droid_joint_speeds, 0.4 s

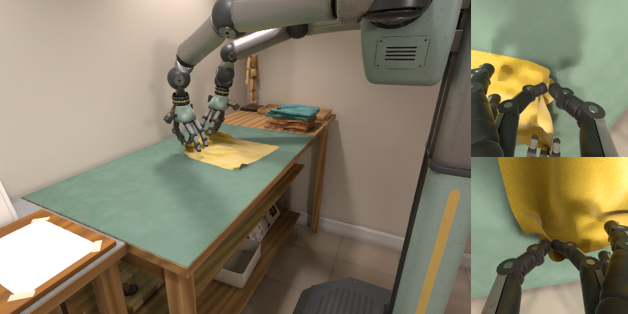R joints 89 13 -116 55 -55 11 47, 708 -126 872, 17 11 -98, 0 99 11, 0, tips 0 -7 146, 23 78 145, 0 9 148, -23 78 145. L joints 88 1 -126 39 -56 27 -42, 707 85 874, 7 -11 -99, 100 0 7, 0, tips 0 8 145, 23 -78 145, 0 -9 147, -23 -77 145. Torso joints 785. Base. Camera 42 884 1207, 46 -81 -36, -87 -49 -1

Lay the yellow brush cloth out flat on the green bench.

[-0.09, -0.24, -0.11, -0.44, -0.07, 0.23, -0.12, 1.00, 0.000, 0.000, 0.000, 0.000, 0.000, 0.000, 0.000, 0.000, 0.000, 0.000, 0.000, 0.000, -0.13, -0.19, -0.26, -0.44, 0.04, 0.31, -0.08, 1.00, 0.000, 0.000, 0.000, 0.000, 0.000, 0.000, 0.000, 0.000, 0.000, 0.000, 0.000, 0.000, 0.000, 0.000, 0.000, 0.000]
